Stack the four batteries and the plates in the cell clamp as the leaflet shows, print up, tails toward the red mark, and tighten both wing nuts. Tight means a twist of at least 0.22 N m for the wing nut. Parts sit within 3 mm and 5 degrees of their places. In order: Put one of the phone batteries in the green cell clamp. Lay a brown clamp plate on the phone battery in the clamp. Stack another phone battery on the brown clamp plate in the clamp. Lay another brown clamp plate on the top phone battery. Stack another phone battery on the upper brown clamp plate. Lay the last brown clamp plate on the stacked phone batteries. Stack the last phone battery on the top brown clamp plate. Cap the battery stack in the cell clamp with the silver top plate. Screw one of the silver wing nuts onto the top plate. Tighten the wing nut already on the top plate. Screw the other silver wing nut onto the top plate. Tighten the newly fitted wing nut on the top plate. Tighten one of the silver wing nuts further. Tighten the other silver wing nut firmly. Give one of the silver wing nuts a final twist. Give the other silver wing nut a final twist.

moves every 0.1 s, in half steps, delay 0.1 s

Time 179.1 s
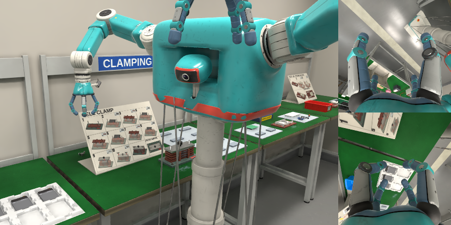C514 R411574541500600500523500403050t500469623i532500623m500532623r468500623e429482597 L512498365500600500434500575126t500573623i573500623m500427623r427500623e576477364

R475478587500516500500
R477484587500516500500
R478488591500514500500e542474518
R478492595500514500500
R481496601500512500500
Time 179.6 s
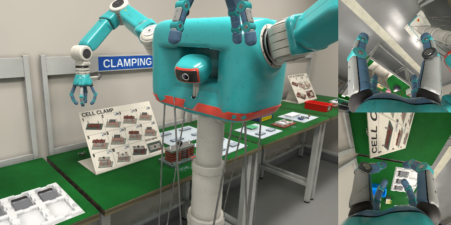C514 R405570565500600500509500400050t500469623i532500623m500532623r468500623e443471604 L512498365500600500434500575126t500573623i573500623m500427623r427500623e576477364

R481502607502512500500
R481504605502512500500
R482504598500512500500
R483506590500512500500
R486510576500510500500
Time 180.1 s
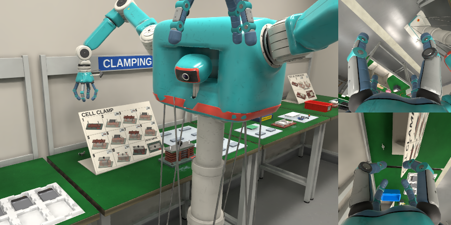C514 R399571593500600500497500400050t500469623i532500623m500532623r468500623e450467606 L512498365500600500434500575126t500573623i573500623m500427623r427500623e576477364

R490520561500508500500
R493534547
R494562537502502500500
R493582529
R494578519
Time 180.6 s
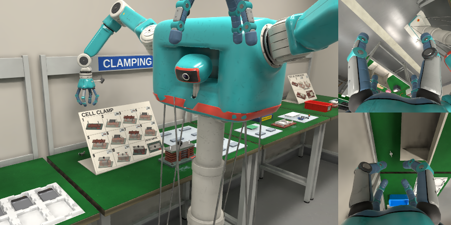C514 R397583607501600500492500400050t500469623i532500623m500532623r468500623e444472606 L512498365500600500434500575126t500573623i573500623m500427623r427500623e577477364

R495560511
R499530506500500502500
hold
hold
hold
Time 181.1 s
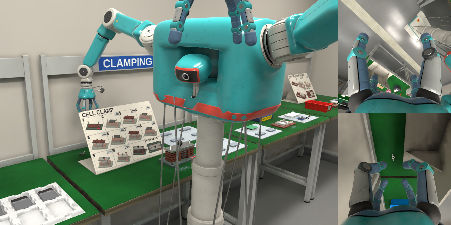C514 R396594610500600500492500400050t500469623i532500623m500532623r468500623e436481603 L512498365500600500434500575126t500573623i573500623m500427623r427500623e577477364

hold
R502500500
R506508499e502510500 L502506502e498512500
R506524499e502526500 L502524502e498528500
R502538502e498540498 L500538500e500542500
R500546500e496546498 L500544500e502544500
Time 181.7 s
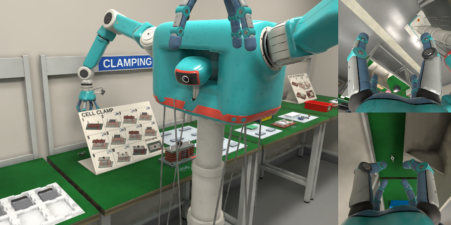C514 R397598609500600500492500400050t500469623i532500623m500532623r468500623e436483603 L512501365500600500434500575126t500573623i573500623m500427623r427500623e576480364

R500546500e496546498 L500546500e502544500
R500538502e498542498 L502540502e502542500
R500526502e502532500 L502526502e498536500
Re504516500 Le496520502
hold
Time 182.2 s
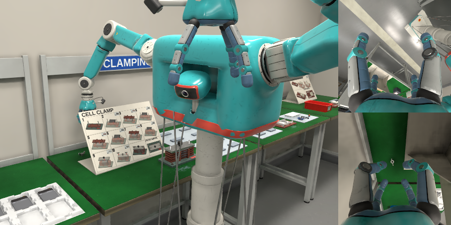C514 R396609609500600500492500400050t500469623i532500623m500532623r468500623e435495603 L512513365500600500434500575126t500573623i573500623m500427623r427500623e577491364

hold
hold
hold
R489512495500494500500i499500500
R479528490500488500500t500504499i494500499m500494499r506500499
